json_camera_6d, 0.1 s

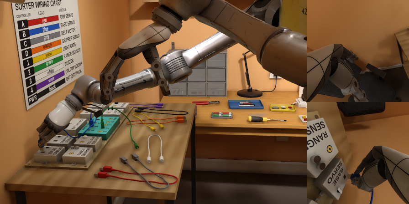R -363 130 1253, -67 67 32, -18 27 -95, 2, tips 16 38 134, 18 63 136, 7 49 68, -11 46 60. L -34 -22 805, 4 96 28, 98 -10 19, 104, tips 9 10 133, 25 -112 135, 6 -113 135, -11 -113 131. Base. Camera 545, -4 -96 -28
{"right": {"position": [-0.363, 0.130, 1.253], "rotation": [0.723, 0.687, 0.065, -0.176, 0.275, -0.945], "gripper": 0.002, "thumb": [0.016, 0.038, 0.134], "index": [0.018, 0.063, 0.136], "middle": [0.007, 0.049, 0.068], "ring": [-0.011, 0.046, 0.060]}, "left": {"position": [-0.034, -0.022, 0.805], "rotation": [-0.207, -0.270, 0.940, 0.978, -0.097, 0.187], "gripper": 0.104, "thumb": [0.009, 0.010, 0.133], "index": [0.025, -0.112, 0.135], "middle": [0.006, -0.113, 0.135], "ring": [-0.011, -0.113, 0.131]}, "base": [0.000, 0.000, 0.000]}

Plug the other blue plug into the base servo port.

{"right": {"position": [-0.362, 0.132, 1.254], "rotation": [0.720, 0.690, 0.068, -0.176, 0.276, -0.945], "gripper": 0.000, "thumb": [0.017, 0.064, 0.124], "index": [0.023, 0.033, 0.122], "middle": [0.007, 0.050, 0.066], "ring": [-0.011, 0.047, 0.058]}, "left": {"position": [-0.035, -0.021, 0.805], "rotation": [-0.207, -0.270, 0.940, 0.978, -0.097, 0.187], "gripper": 0.104, "thumb": [0.009, 0.010, 0.133], "index": [0.025, -0.112, 0.135], "middle": [0.006, -0.113, 0.135], "ring": [-0.011, -0.113, 0.131]}, "base": [0.000, 0.000, 0.000]}
